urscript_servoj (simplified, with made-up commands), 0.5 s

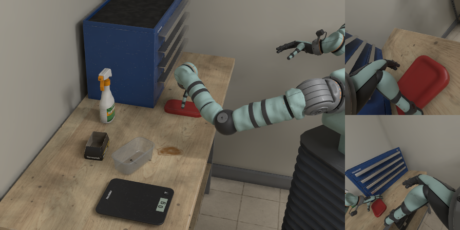R joints 94 50 -71 142 59 -95 -163, 390 44 279, 26 87 -42, 94 -33 -9, 81, tips 13 -10 103, 18 89 104, 3 90 105. L joints 42 47 -10 73 -139 87 113, 593 366 45, 9 11 -99, -71 70 1, 81, tips 13 22 97, 18 -101 97, 3 -102 98. Torso joints 285. Camera -782 1320 1026, 71 -46 -53, -53 -85 3
right: servoj([1.6396, 0.8654, -1.2330, 2.4847, 1.0344, -1.6507, -2.8432])
right: rq_move(0)
right: set_thumb([0.013, -0.010, 0.103])
right: set_index([0.018, 0.089, 0.104])
right: set_middle([0.003, 0.090, 0.105])
left: servoj([0.7244, 0.8217, -0.1702, 1.2685, -2.4298, 1.5131, 1.9767])
left: rq_move(0)
left: set_thumb([0.013, 0.022, 0.097])
left: set_index([0.018, -0.101, 0.097])
left: set_middle([0.003, -0.102, 0.098])
set_torso([0.285])

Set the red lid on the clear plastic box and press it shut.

left: servoj([0.6940, 0.7767, -0.1735, 1.2114, -2.4204, 1.4412, 1.9404])
